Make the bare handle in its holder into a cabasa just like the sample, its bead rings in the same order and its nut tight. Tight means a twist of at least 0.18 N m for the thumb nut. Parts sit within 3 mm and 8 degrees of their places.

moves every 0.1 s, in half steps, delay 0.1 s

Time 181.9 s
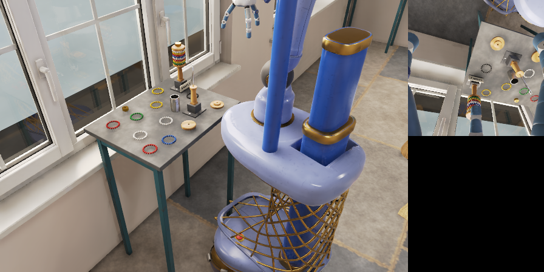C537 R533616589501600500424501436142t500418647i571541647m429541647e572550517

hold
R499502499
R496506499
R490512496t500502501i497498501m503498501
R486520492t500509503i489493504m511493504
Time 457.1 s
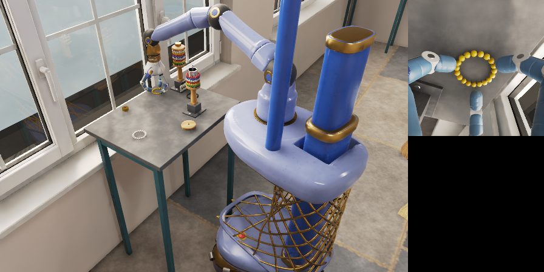C537 R439695607500600499426501567053t500465636i530517635m470518636e510603582

R501506501
R500506500
hold
R499502499
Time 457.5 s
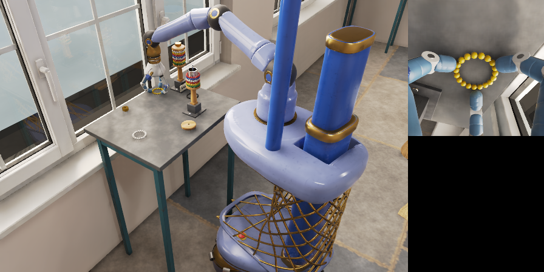C537 R439696607500600499426501567053t500465636i530517635m470518636e510604582

Rt500501499m503498497
R500502500m505497497
Rm500500499
Rt500505499i494496498m504498500
Rm503498500
R501502501t500505498
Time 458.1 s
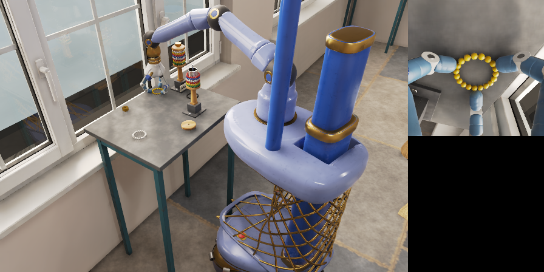C537 R438696607500600499426501567050t500466635i529517635m472517634e510604582

Ri495497498m504497499
hold
Rt500503499
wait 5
R500500500
hold
R500498500
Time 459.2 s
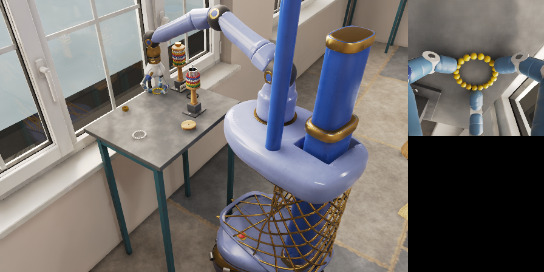C537 R439696607500600499426501567049t500467635i528516635m472516634e510604582

R500494500
R500492500
R500490500t500505498i495497498m505497498e507500504
R501490499i494496497m506496497
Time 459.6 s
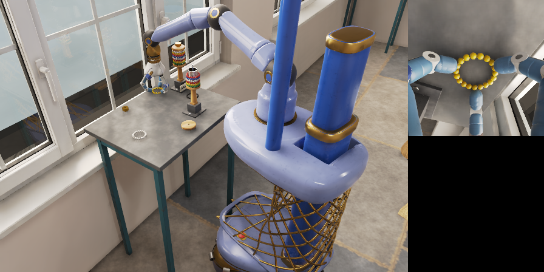C537 R439695607500600499426501567049t500467635i528516635m472516635e510604582

R503492500
R500494500t500507498i492495497m508495497
Rt500507497i491495496m508495496
Rt500508497i490494496m509494496
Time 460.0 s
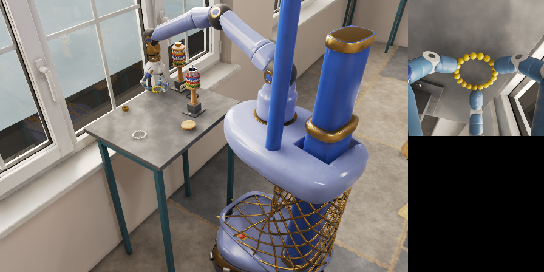C537 R439694607500600499426501567049t500467635i528516635m472516635e511603582

hold
Rt500509496i488494494m511493495
R501498499
R501498496t500510495i487493493m512492494
R499498490t500511495i486492493m513492493
R497496486t500512495m514491493
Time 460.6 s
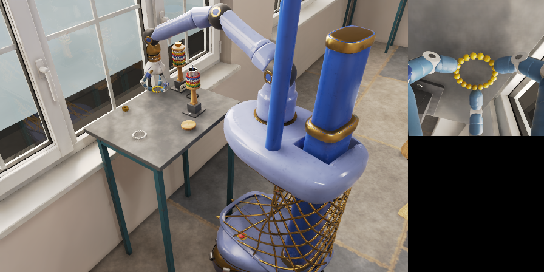C537 R439693606500600499426501567049t500467635i528516635m472516634e511603582

R499494482i485491492m515491493
R500494477t500513494i484491491m516490492
R497492475
R496490473t500514493i482490490m517490491
